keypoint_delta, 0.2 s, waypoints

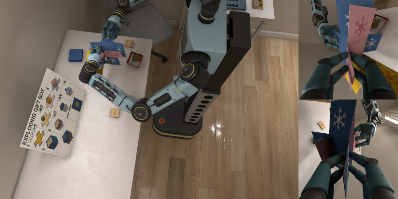R -212 1044 780, -41 25 -88, -35 -93 -10, 0, tips 18 -4 130, 19 6 130, -19 5 130, -19 -5 130. L -240 1031 671, 10 52 85, 19 83 -53, 0, tips 19 4 130, 19 -6 130, -19 -6 130, -19 5 130. Base. Camera 2118, 2 93 37, 100 -2 0

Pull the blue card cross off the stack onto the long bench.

R503500512500506500497497499t500524484i500465473m500466473r500533473 L499510482496487510495486507t500477485i500534474m500533474r500467475 B500500500
